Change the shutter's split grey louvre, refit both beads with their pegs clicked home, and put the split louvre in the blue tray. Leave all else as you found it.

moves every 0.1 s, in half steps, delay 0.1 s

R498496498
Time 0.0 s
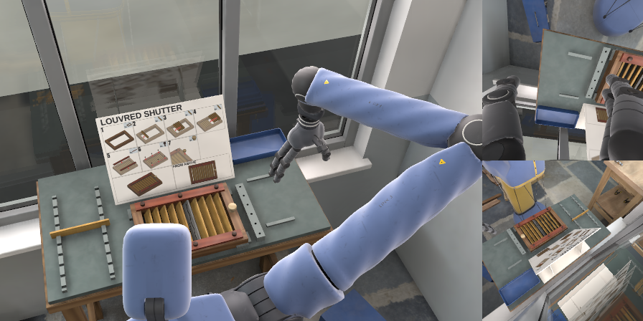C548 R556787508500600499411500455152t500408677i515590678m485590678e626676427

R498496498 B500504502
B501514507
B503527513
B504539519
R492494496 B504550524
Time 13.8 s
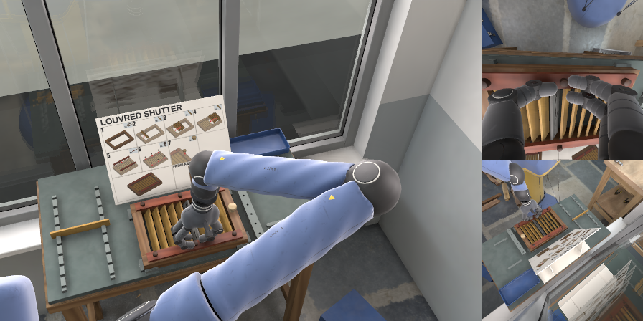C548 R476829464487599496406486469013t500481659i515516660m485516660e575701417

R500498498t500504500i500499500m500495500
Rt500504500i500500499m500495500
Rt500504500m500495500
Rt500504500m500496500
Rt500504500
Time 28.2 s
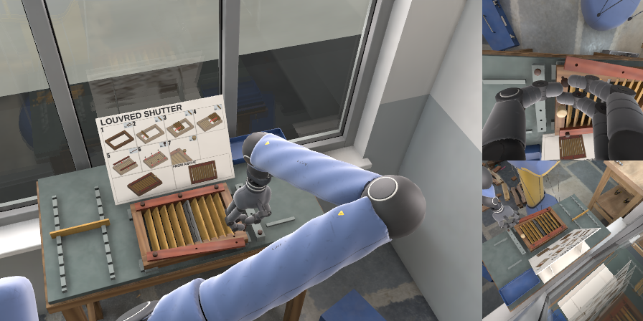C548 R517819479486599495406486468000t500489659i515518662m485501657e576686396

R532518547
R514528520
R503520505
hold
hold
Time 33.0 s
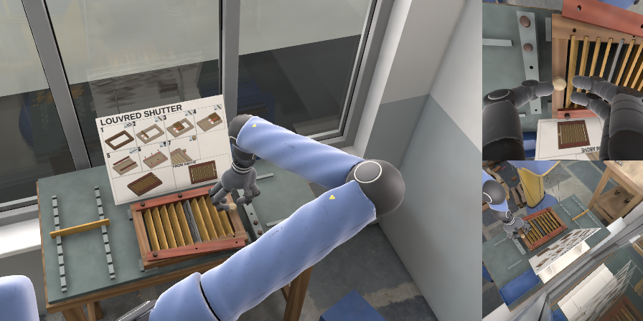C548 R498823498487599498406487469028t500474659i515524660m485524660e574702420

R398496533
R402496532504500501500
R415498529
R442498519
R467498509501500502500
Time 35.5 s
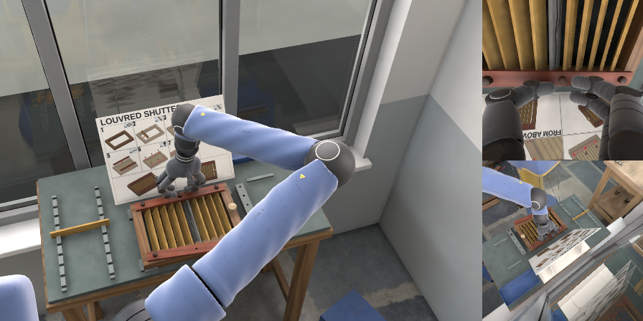C548 R460828510485599501406486468021t500478659i515521660m485521660e560720448

R502502499i500495500m500495500
Rt500503499i500495500m500495500
Rt500503500i500495500m500495500
Rt500504500i500499500m500495500
Rt500504500i500501500m500495500
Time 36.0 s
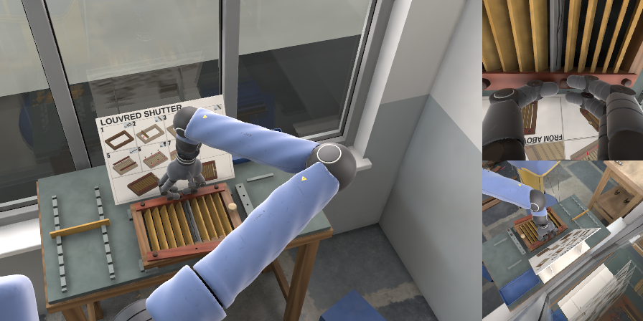C548 R461829511485599502406486468010t500483659i515516661m485514660e560720448

Rt500504500m500495500
Rt500504500m500495500
Rt500504500
Rt500500499i500499500m500499500
Rt500503497i500495498m500497498
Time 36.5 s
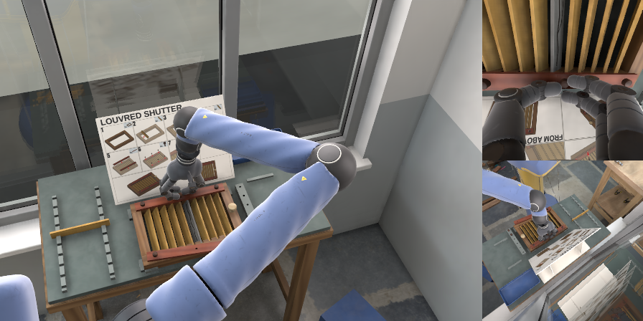C548 R461829511485599502406486468002t500487659i515517661m485507660e561720448

Rt500508494i500491496m500494496
Rt500512492i500489494m500492494
Rm500494496
Ri500487494m500495498
Rt500512493
hold
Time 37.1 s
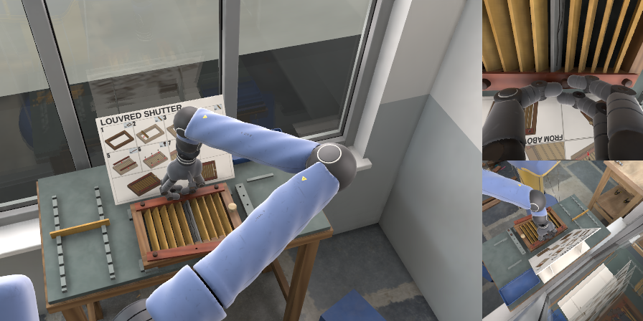C548 R461829511485599502406486468000t500488659i515517661m485501656e561720448

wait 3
Rt500512492i500485493m500496498
hold
hold
R499496498
R499492498
R499488498
R499482498
R499478498
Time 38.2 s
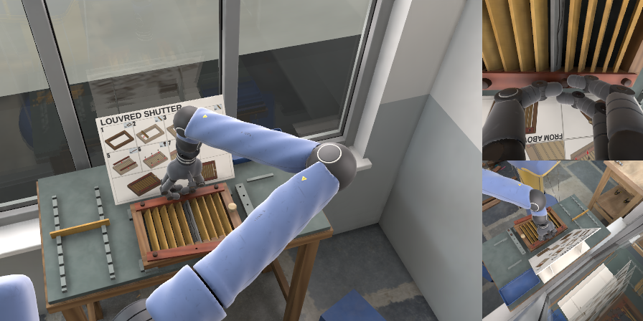C548 R461828511485599502406486468000t500488659i515517662m485500657e561720447

R499474498t500513492i500485491m500496498e497482497
R499468498e491462494
R501460496e488444489
R509456496e495456485
R520456501e503468480
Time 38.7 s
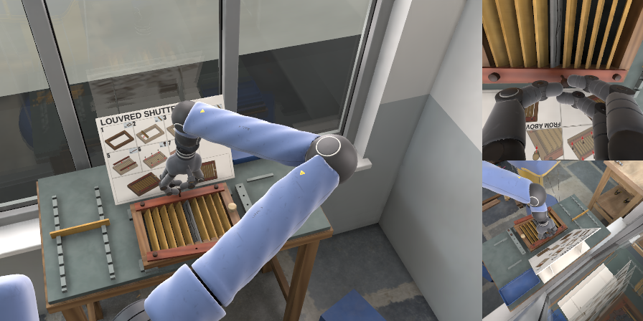C548 R461820511485599502406486468000t500489659i515517662m485500657e559709445

R549478503t500512493i500483490e508458467
R576490508e517458455
R595494508e527472449
R599496507e528482451
R601496508e523480454
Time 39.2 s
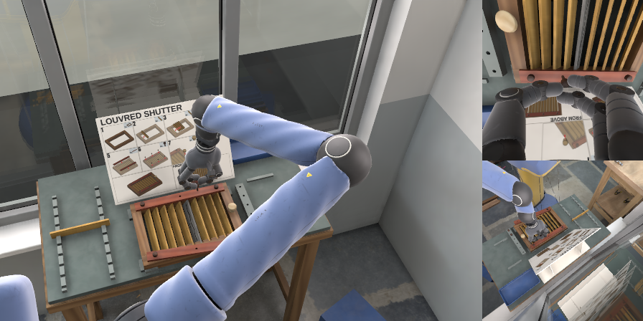C548 R481817513484599502406485468000t500489659i515517662m485500657e564700432

R601498508e518478459
R601496508
R601498508
R591506507
R577518506
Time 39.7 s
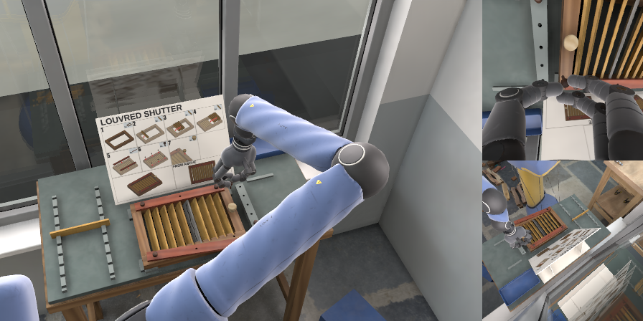C548 R507818516484599501406485468000t500489659i515517662m485500657e569694421

R547528503
R516532500
R500522498
hold
R499498496t500511494i500483489m500495497
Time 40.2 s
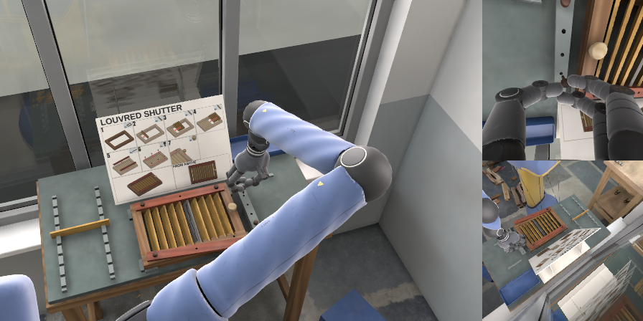C548 R513825517484599501406486468000t500489659i515517662m485500657e570696421

hold
hold
hold
hold
R502502499
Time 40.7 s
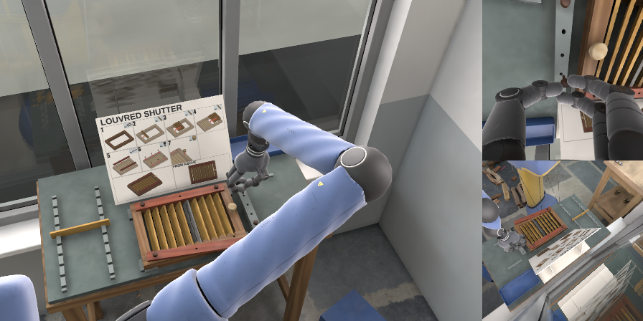C548 R513825517485599501406486468000t500489660i515517662m485500657e570696422

R505508497
R503510497
R499508498
R499506498
R499508498
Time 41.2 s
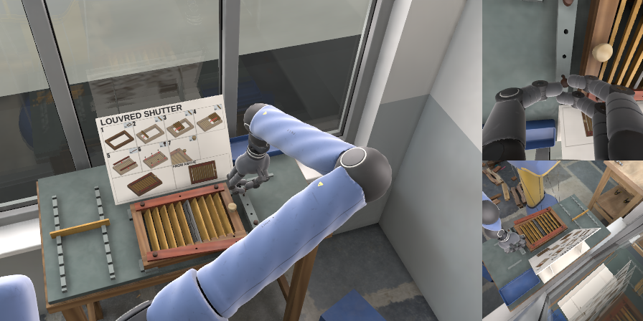C548 R514828517485599501406486468000t500489660i515517662m485500657e570697422

R499510498
R499514498
R499514498
R500514498
R501510496
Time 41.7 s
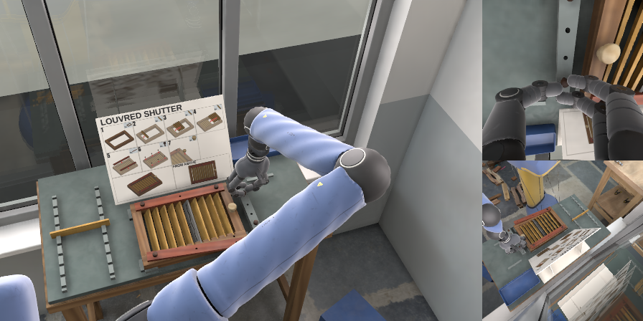C548 R514832517485599501406486468000t500489660i515517662m485500657e570699424

R499504496
R499500498
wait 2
Rt500509495i500487492m500496498
Rt500503498i500495497m500499499
Rt500499500i500501500m500501500
Rt500498500i500502500m500502500
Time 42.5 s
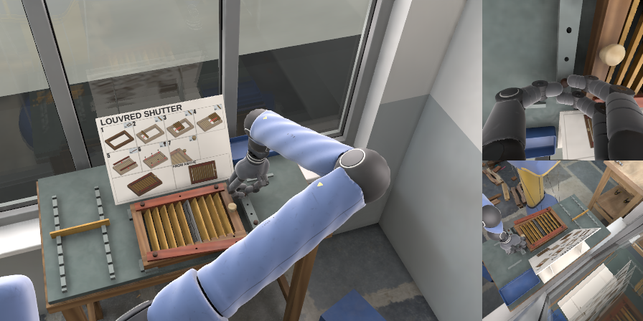C548 R514833517485599501406486468000t500488660i515517662m485500658e570700424

Rt500496500i500504500m500503500
Rt500492500i500508500m500513501
Rt500487499i500512499m500519501
Rt500490499i500507499m500519502
Rt500494500i500501499
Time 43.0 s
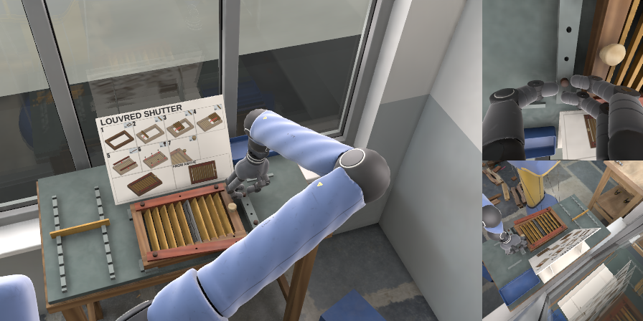C548 R514833517485599501406486468021t500477659i515526661m485515658e570700424

Rt500498500i500497499
hold
hold
hold
hold
R501492496
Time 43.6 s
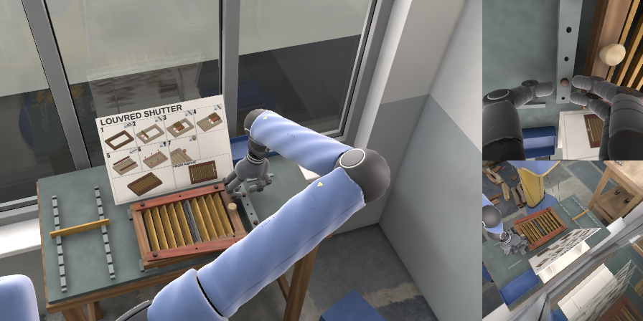C548 R514833517485599502406486468028t500474659i515525660m485523660e570700424

R501478496
R497460497
R485448501
R470450503
R445468507498500500500
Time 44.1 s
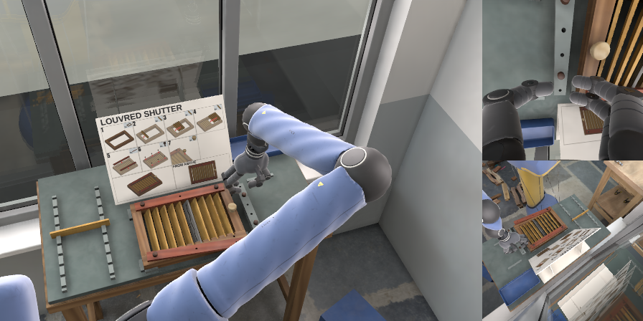C548 R511824517485599502406486468028t500474659i515525660m485523660e569696422

R421488514
R412500514
R421500512
R443504507e485526538
R465512502e492524527
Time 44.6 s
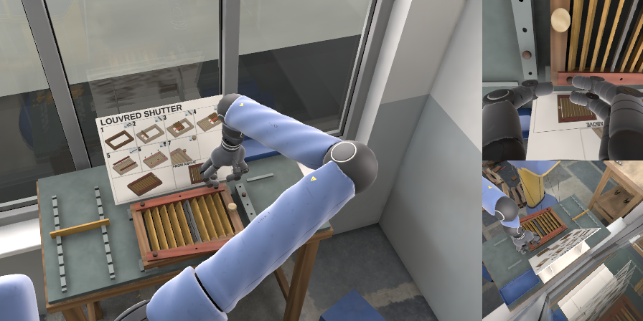C548 R492824521485599501406486468028t500474659i515525660m485524660e565704434

R486508499
R496502499
hold
hold
hold
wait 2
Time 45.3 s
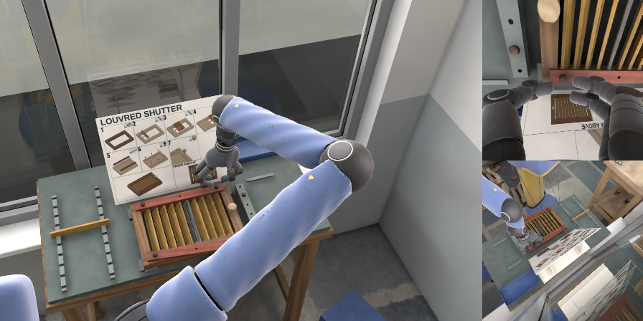C548 R490826521485599501406486468028t500474659i515525660m485524660e565705435

R499508496t500507500i500495500m500495501
R497518493
R497516493i500495500m500495500
R501508496t500503500i500495500m500494500
R502500499t500502500i500495500m500494500
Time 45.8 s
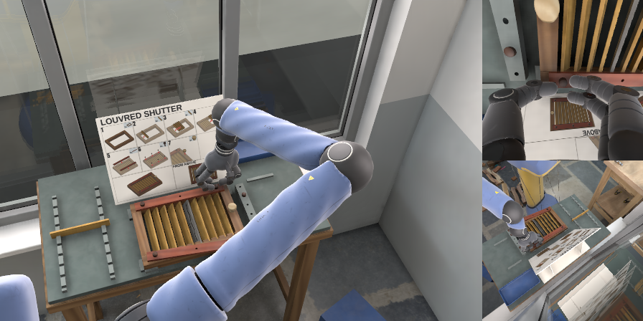C548 R490829521485599501406486468015t500481659i515519660m485518660e565707436

R502498499t500503500i500495500m500495500
Rt500504500i500495500m500494500
Rt500504500i500499500m500494500
Rt500504499i500500499m500494499
Rt500504499
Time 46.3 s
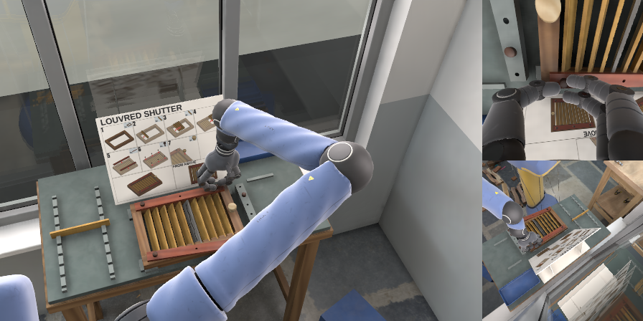C548 R490829521485599501406486468004t500486659i515516661m485509660e565707436

Rt500504500m500498500
Rt500500499i500498499m500499499
Rt500504497i500494497m500496498
Rt500507494i500490495m500493496
Rt500510494i500489495m500493496
Rt500511494i500488495m500494497
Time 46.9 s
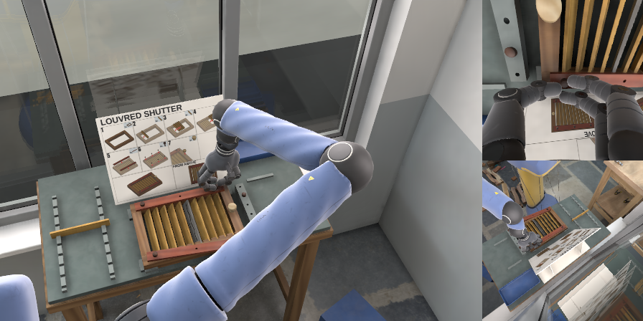C548 R490829521485599501406486468000t500487658i515517660m485503657e565707436

Rt500511493
Rt500511493i500486494m500496498
Rt500512493m500496498
Ri500485493
Rm500496498
Rt500512492
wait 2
R499494498
R499492498
R499488498
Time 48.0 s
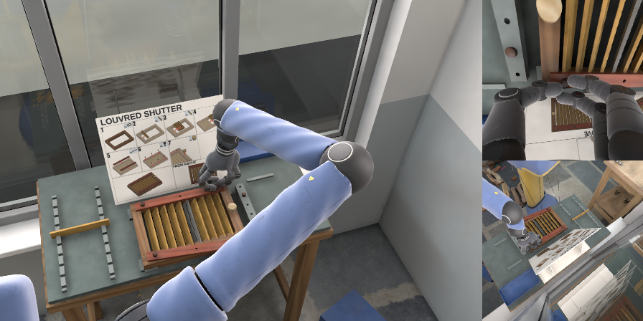C548 R490829521485599501406486468000t500488659i515517661m485500657e565707436

R499482498
R499476496
R499474496t500513492i500484491m500495497
R499474498
R500478498
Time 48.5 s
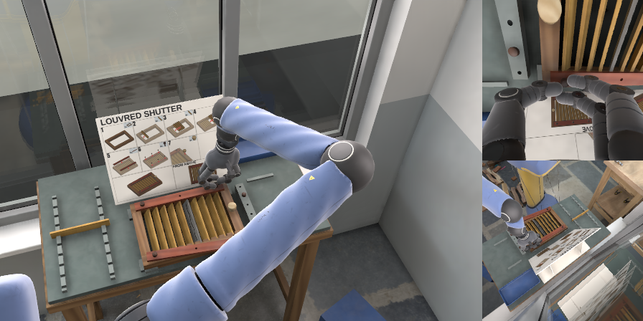C548 R490826521485599501406486468000t500488659i515517662m485500657e565705435

R500486498
hold
hold
hold
R498496500
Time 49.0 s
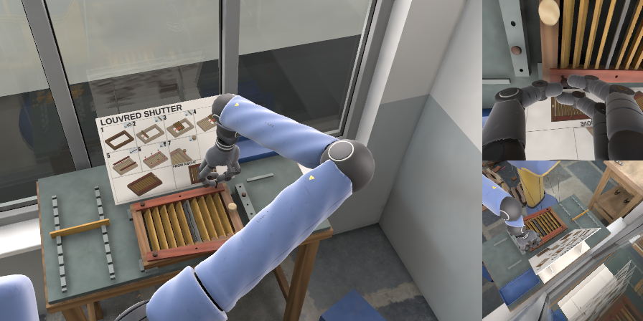C548 R490824521485599501406486468000t500489659i515517663m485500657e565704435

R497498505
R493500513
R491502520
R491500522t500512493i500483489
R491496520
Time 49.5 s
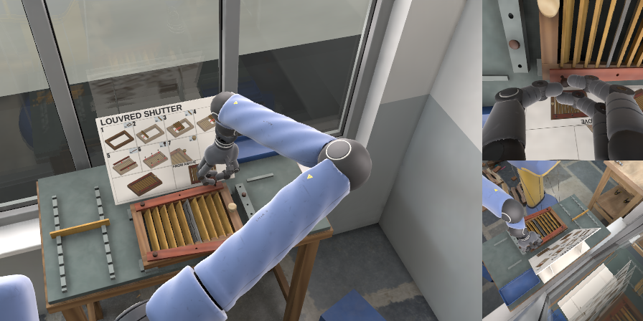C548 R489825525485599501406486468000t500489659i515517663m485500657e563707439

R492492515
R494490507
R498486500502500499500
R500480498
R514476495
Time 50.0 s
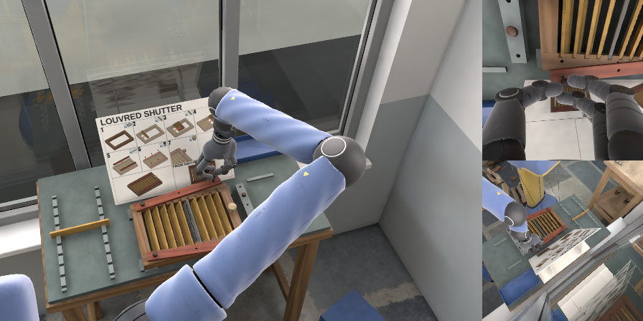C548 R488823528485599501406487468000t500489659i515517662m485500657e562706440

R530478495
R555484493
R576492491
R584500491
R578506494
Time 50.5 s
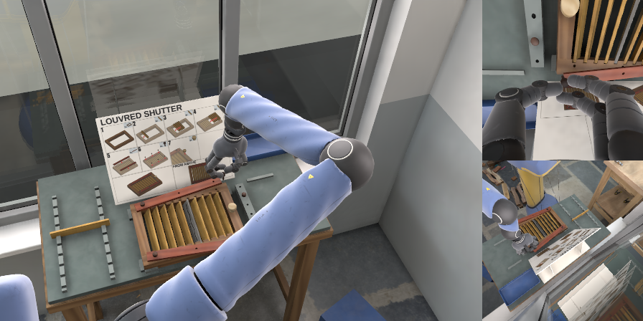C548 R501820527485599502406487468000t500489659i515517662m485500657e566702431

R551518494
R521524497
R505518497
hold
hold
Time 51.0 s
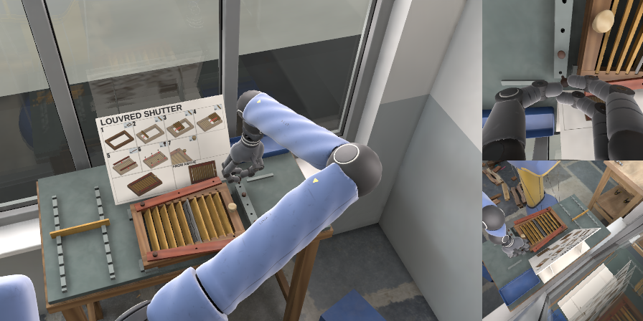C548 R510825526485599501406487468000t500489659i515517662m485500657e568702430

hold
hold
Rt500511494i500482489
hold
hold
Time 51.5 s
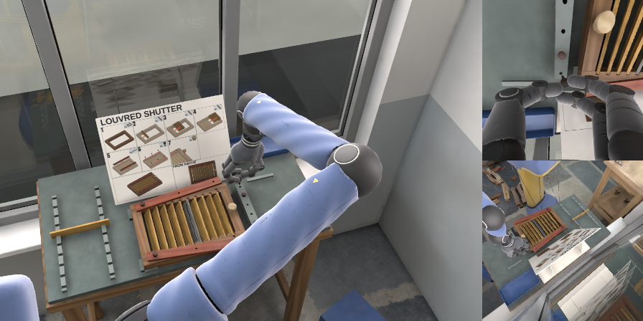C548 R510825526485599502406487468000t500488659i515517662m485500657e568702430

R503504497
R503510495500500502500
R503510497
R500508498
R500506498
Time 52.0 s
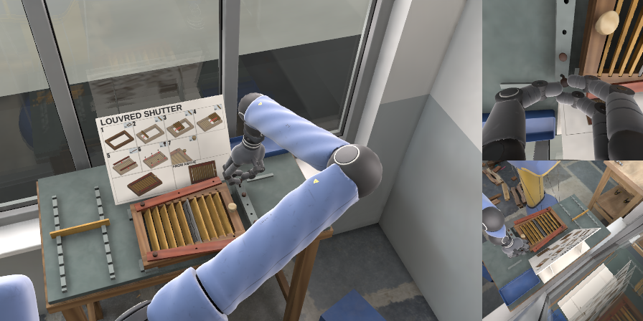C548 R511827526485599501406486468000t500488660i515517662m485500657e568703430

R499508498
R500510498
R500514498
R500514498
R500512498
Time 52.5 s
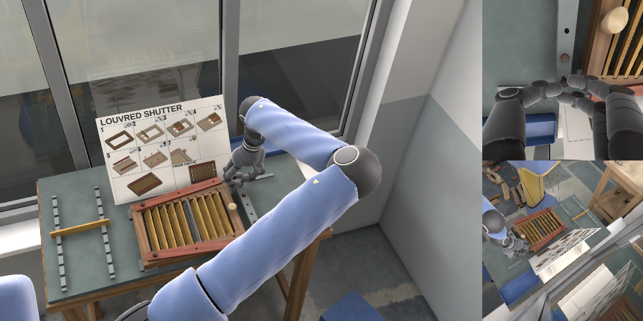C548 R511831526485599501406486468000t500488660i515517662m485500657e568705431

R499508498
R499506496
hold
hold
hold
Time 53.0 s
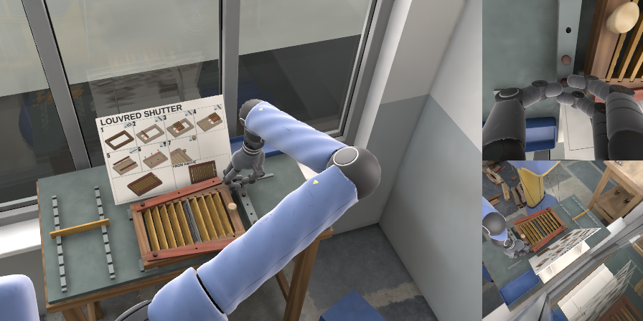C548 R511833526485599501406486468000t500488660i515517662m485500657e568706431

Rt500506497i500491495m500497499
Rt500501500i500499500m500499500
Rt500498500i500502500m500502500
Rt500497500i500503500m500503500
Rt500496500i500505500m500505500
R500496498t500489499i500511499m500519502
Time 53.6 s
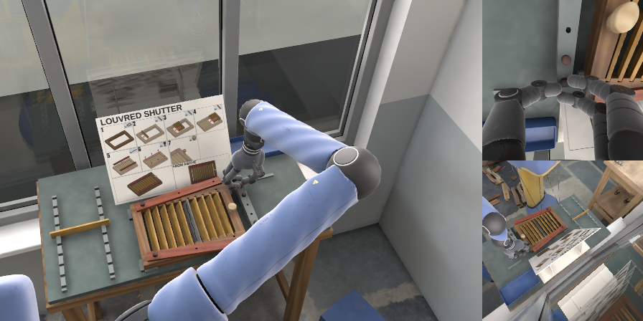C548 R511833526485599501406486468002t500486660i515518662m485502658e568706431

Rt500489499m500519501
Ri500504499m500516501
R499496498i500499499m500509501
hold
hold
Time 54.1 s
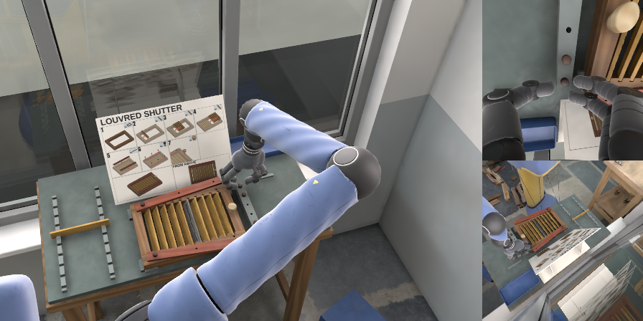C548 R511833526485599501406486468028t500474659i515526661m485523660e568706431

hold
Ri500499500
hold
R500486498
R500466498
R494450490
R483444477500500502500e497474487
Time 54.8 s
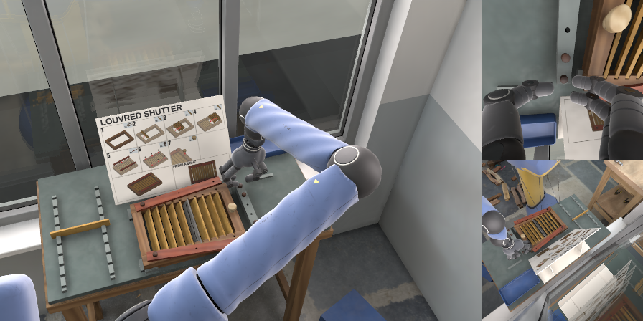C548 R510828526485599501406486468028t500474659i515524660m485524660e568703430

R465456459497500505500
R446478440494500509500
R435494427493500511500
R432498422491498512500
R431498420491498512500
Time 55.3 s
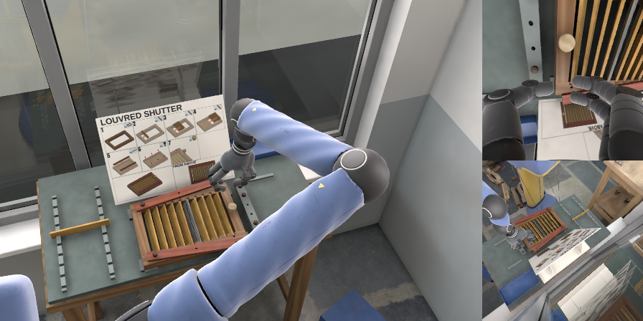C548 R497822510478597497408478469028t500474659i515524660m485524660e571701423

R430498422491498512500
R432500422491500512500
R436500425493500513500
R447504438493498511500
R463512458494498507500
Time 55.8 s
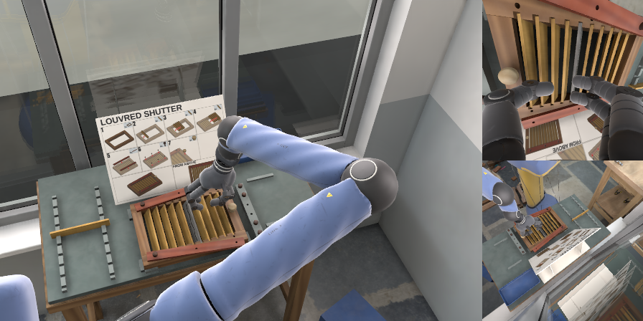C548 R480823491469595491410468470028t500474659i515524660m485524660e575703419

R478514478497500505500
R492508492
R499498496
hold
hold
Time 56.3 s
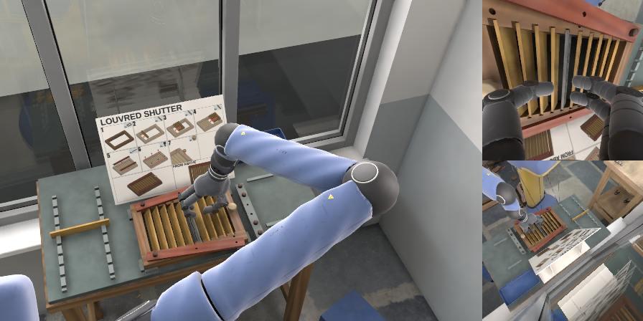C548 R477825489467594490411465470028t500474659i515524660m485524660e575705419

Rt500507505i500494502m500494502
Rt500509503
Rt500510502i500494502m500494502
Rt500512499i500494502m500494502
Rt500512499i500494502m500494502
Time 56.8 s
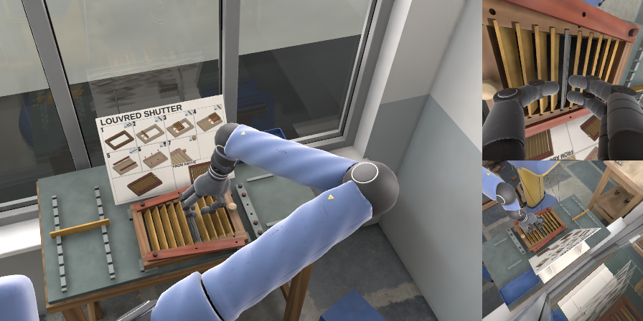C548 R477825489467594490411465470010t500486662i515518663m485517663e575705419

Rt500512498i500494502m500494502
Rt500512498i500495502m500495502
Rt500512497i500498502m500498502
Rt500511497i500500503m500500503
Rt500508498i500501503m500501503
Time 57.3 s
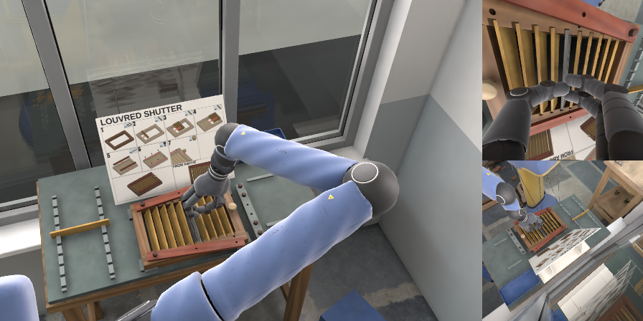C548 R477825489467594490411465470000t500502661i515514667m485513667e575705419

Ri500501503m500502503
Rt500505498i500502503m500502503
Ri500500503m500500503
Rt500503498i500502503m500502503
Ri500503503m500503503
Rt500503498i500504503m500504503
Rt500502499i500504503m500504503
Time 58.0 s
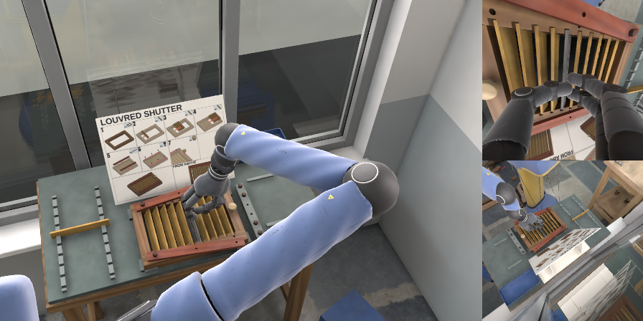C548 R477825489467594490411465470000t500506661i515519674m485519674e575705419

Rt500500502i500504503m500504503
Rt500498504i500504503m500504503
Rt500497505i500503502
Rt500497505
Ri500501501m500501501
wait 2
R499510496
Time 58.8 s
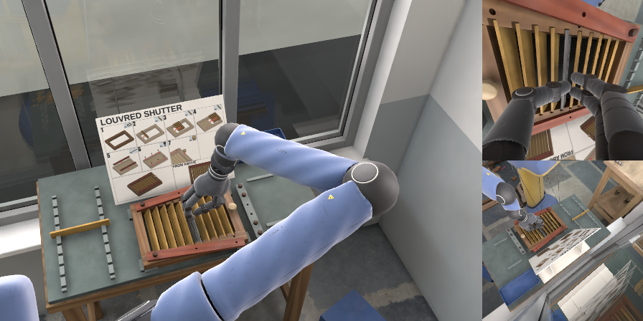C548 R477825489467594490411465470000t500503668i515525678m485525678e575705419

R497522495
R497526495
R497524497500500500500
R495516497
R493508494
